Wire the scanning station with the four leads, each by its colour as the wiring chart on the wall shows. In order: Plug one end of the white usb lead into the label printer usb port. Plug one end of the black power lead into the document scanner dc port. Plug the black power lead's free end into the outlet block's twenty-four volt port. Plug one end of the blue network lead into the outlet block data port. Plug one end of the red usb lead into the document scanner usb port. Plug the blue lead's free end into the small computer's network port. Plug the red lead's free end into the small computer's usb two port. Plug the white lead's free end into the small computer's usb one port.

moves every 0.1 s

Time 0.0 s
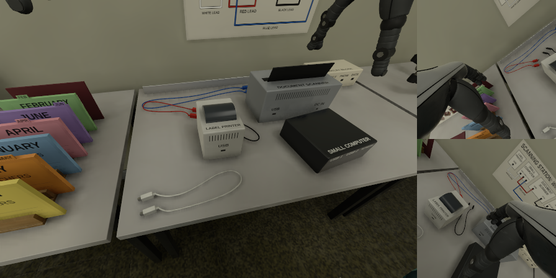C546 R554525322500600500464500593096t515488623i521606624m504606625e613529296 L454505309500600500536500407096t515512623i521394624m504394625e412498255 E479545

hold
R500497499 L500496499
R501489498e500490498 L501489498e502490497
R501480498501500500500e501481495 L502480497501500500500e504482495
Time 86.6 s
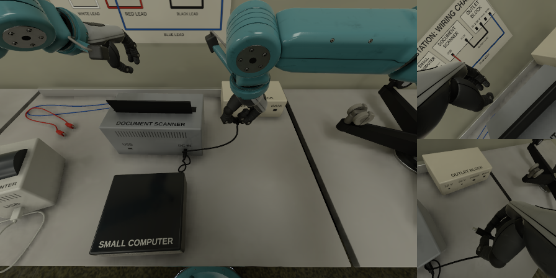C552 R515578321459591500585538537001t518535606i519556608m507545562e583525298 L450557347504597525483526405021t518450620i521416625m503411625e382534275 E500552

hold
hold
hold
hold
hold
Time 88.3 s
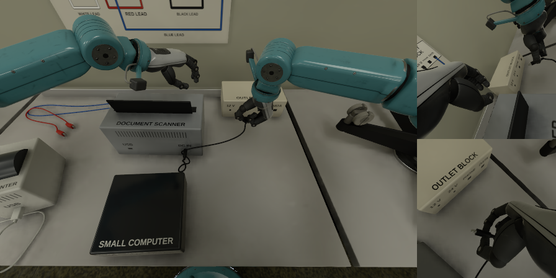C552 R526598342440579510580560508000t517535606i521555607m507545563e593540295 L484573353523595519427530438021t518450620i521416625m503411625e395543287 E500552

R512521520499511509500t503512494i499488492 L526513505501519499500
R512522520500510508500t503514493i502487492 L527513506501519499500
R511521519501509507500t503515492i503485491 L528514506501519499500
R511520518501507505500t502516491i503485490e502509498 L530514507501519499500
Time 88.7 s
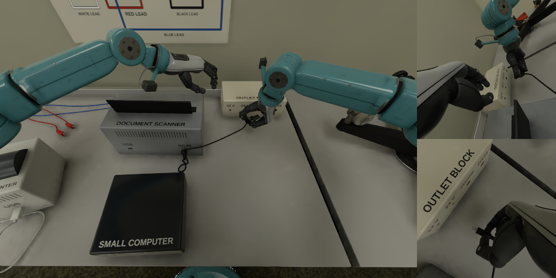C552 R530607351433572518572569497000t518535606i519555607m507545563e596547293 L496579355529595513414532461021t518450620i521416625m503411625e406548293 E500552

R509518516500505504500 L532515507501518498500
R507516514500503503500t502515492i503486491 L532515506501517499500
R504514511 L528513505501513499500
R503512509501501500500t503516491i503485490 L523510504501509499500
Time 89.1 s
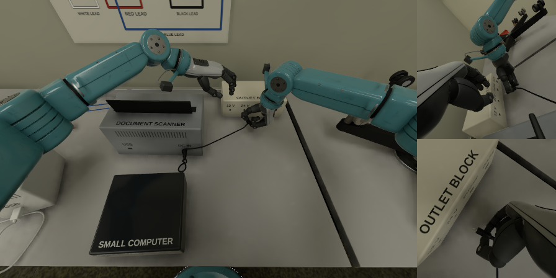C552 R533613356431569521570571494000t518535606i519555607m507545563e594550293 L509584357534594506408534481021t518450620i521416625m503411625e423554298 E500552

R501507505t502513493i502488492m500500499 L513507503
Rt502508496i502492495 L505503501
Rt501507497i501493496
hold
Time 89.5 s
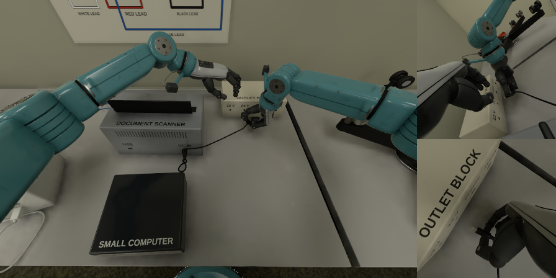C552 R533614357431569522570571494001t518535606i520556608m507545562e594551293 L512585358534594506408534483021t518450620i521416625m503411625e428555299 E500552

hold
L500500500500501500500
hold
hold
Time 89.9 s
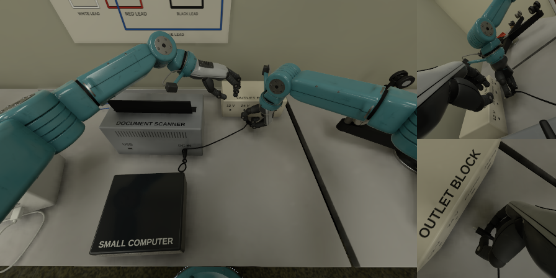C552 R533614357431569522570571494001t518534606i519556608m507545562e594551293 L512585358534594506408535484021t518450620i521416625m503411625e428555299 E500552

hold
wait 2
R500502510496498500500
R500503518493497500500
R499503519494498500500t501508496i502492495m500500501
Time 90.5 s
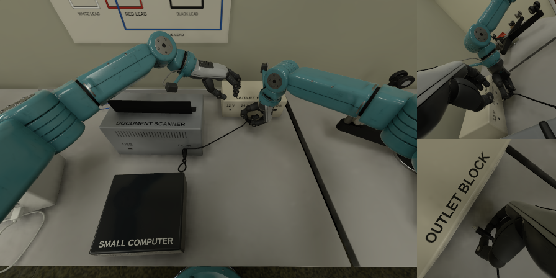C552 R533615360431570518570571493001t518534606i519556608m507545562e589552296 L512585358534594506408534484021t518450620i521416625m503411625e428555299 E500552

R500501515497499500500t501510495i502490494
R500500508t501512494i502489493
Rt501513493i502487492
Ri502488493
